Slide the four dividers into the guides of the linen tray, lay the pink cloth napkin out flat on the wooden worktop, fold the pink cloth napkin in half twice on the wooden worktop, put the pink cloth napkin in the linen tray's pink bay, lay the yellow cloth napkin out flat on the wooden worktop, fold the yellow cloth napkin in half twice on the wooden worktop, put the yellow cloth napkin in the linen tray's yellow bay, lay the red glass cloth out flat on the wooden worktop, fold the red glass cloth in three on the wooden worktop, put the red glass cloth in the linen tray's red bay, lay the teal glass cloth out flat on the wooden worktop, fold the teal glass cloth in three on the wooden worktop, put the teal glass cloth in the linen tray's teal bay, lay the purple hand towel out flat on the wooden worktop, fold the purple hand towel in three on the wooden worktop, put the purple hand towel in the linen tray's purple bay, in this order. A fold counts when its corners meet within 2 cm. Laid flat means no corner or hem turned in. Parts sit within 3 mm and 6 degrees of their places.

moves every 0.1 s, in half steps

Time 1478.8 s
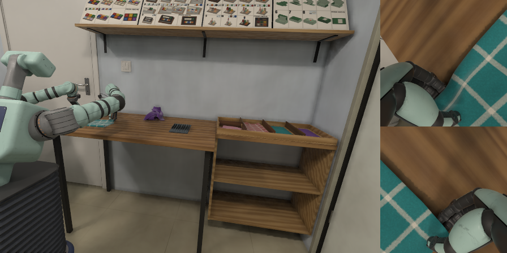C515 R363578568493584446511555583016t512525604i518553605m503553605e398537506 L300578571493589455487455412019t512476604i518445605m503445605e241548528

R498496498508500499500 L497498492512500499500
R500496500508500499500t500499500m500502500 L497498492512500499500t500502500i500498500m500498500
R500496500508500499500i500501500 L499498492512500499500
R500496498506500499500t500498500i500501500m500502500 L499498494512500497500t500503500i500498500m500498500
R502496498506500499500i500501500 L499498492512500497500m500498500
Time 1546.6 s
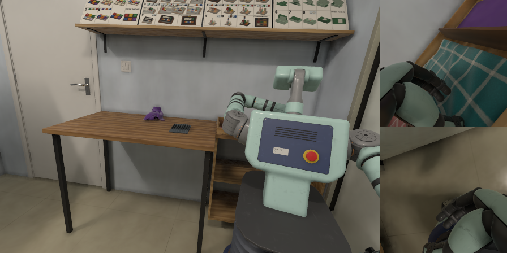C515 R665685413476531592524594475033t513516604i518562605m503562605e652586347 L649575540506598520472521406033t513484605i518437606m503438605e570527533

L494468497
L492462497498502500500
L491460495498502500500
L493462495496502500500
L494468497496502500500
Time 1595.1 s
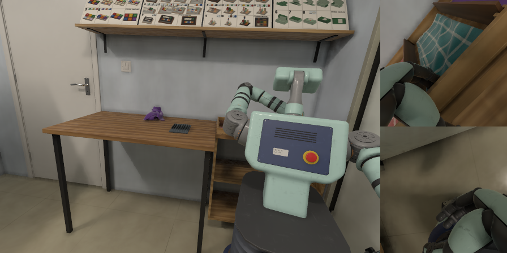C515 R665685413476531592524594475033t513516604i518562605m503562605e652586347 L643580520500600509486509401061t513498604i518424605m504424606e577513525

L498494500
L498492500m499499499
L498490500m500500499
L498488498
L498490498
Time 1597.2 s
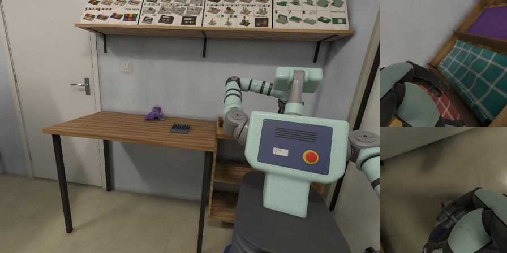C515 R665685413476531592524594475033t513516604i518562605m503562605e652586347 L637552528503599512472512405046t513489604i518431605m504429605e557505526

L480460520504516498500t500496500i500505500m500505500
L482466516502512500500t500497500i500504500m500504500
L486472514500508500500t500499500i500501500m500500501
L493484507500504500500t500495499i500504499m500501500
L496494500t500499500i500501500m500502500
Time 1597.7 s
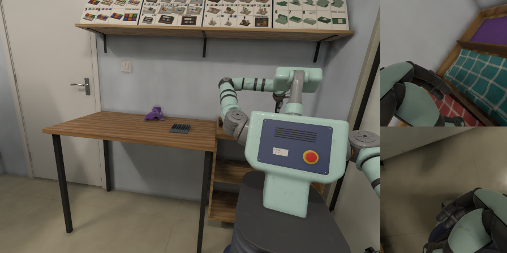C515 R665685413476531592524594475033t513516604i518562605m503562605e652586347 L633543533505599513461514409035t513484604i518438605m504435605e549507527

Lt500497500i500503500
Lt501492499i500506499m500504499
Lt500501500i500499500m500501500
B496504502
B489510505
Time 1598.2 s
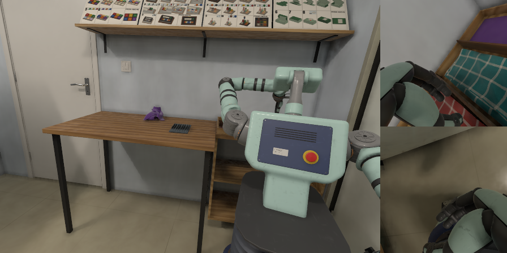C515 R664686413475531592524594475033t513516604i518562605m503562605e651586347 L633544533505599513462514409030t513481604i518439605m504438605e548507527

B481517508
B474524512
B468530515
B462535517
B457539519
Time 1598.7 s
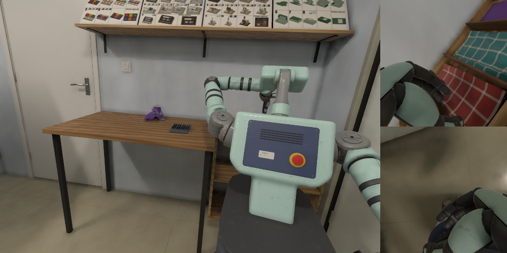C515 R648685408472531591525594476033t513516604i518562605m503562605e635586340 L611543526505599513466514407032t513483604i518438605m504438605e524507515

B454542521
B452544523
B451544523
B452543522
B453542521
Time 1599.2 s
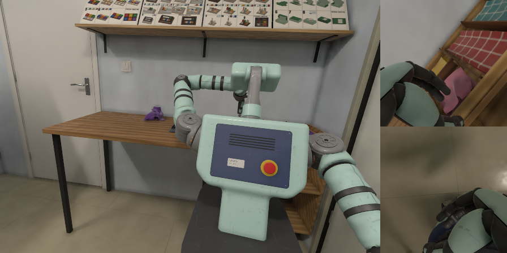C515 R614685394464531588528594479033t513516604i518562605m503562605e610586327 L566543509504599514474514404032t513483604i518438605m504438605e484507492

B456540520
B461536518
B467531515
B473525513
B480518510
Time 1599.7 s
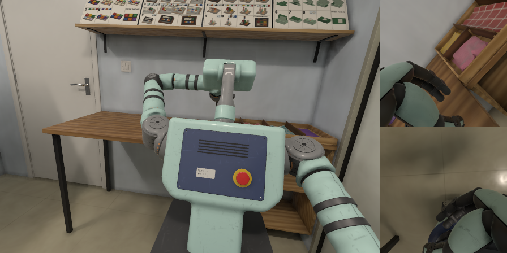C515 R590685383458531585529594480033t513516604i518562605m503562605e591586315 L534543494503599514480514403032t513483604i518438605m504438605e454507472

B487512506
hold
hold
hold
hold
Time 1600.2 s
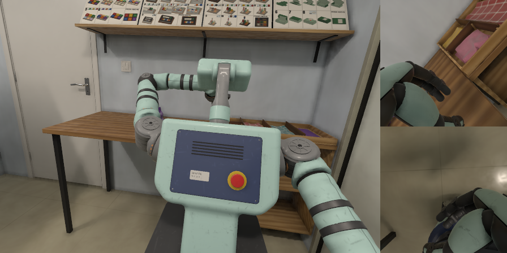C515 R587685381457531585529594481033t513516604i518562605m503562605e588586313 L530544492502599514481514403032t513483604i518438605m504438605e449507468

hold
hold
hold
hold
R500498502
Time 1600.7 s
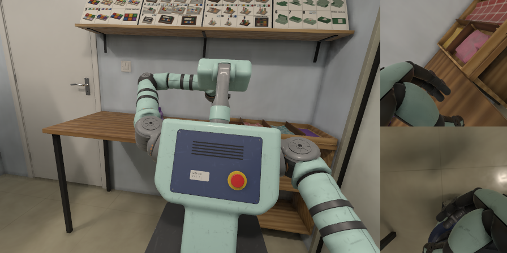C515 R587685381457531585529594481033t513516604i518562605m503562605e588586313 L530543492502599514481514403032t513483604i518438605m504438605e449507468

R497496512504496500500
R494494535508488501500
R491492559512482503500
R490486582519474504500
R484478603525466503500
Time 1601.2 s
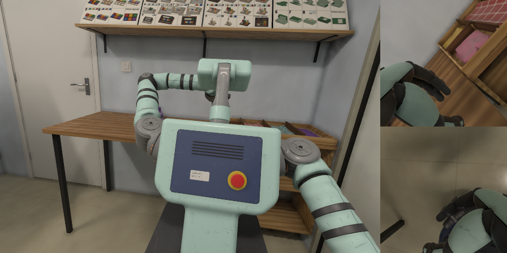C515 R585684394445522581529595494033t513516604i518562605m503562605e594591318 L530543492502599514481514403032t513483604i518438605m504438605e449507468

R478470621529460503500
R474458632532452500500
R470444639534446496500e590550592
R469432641537442491500e596542609
R469420641539438487500e592534626
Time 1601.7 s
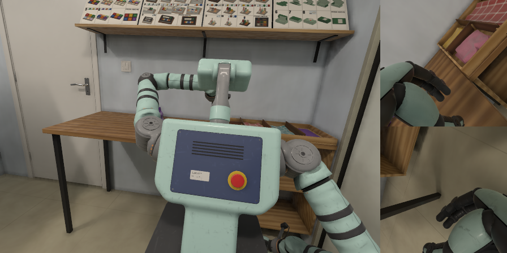C515 R577673426417504555525592531033t513516604i518562605m503562605e616605339 L530543492502599514481514403032t513483604i518438605m504438605e449507468

R470408635540434481500e589520640
R475398626541432475500e589502650
R482390615540434467500e583480655
R491384608541438459500e575454656
R502378598543442453500e565430651
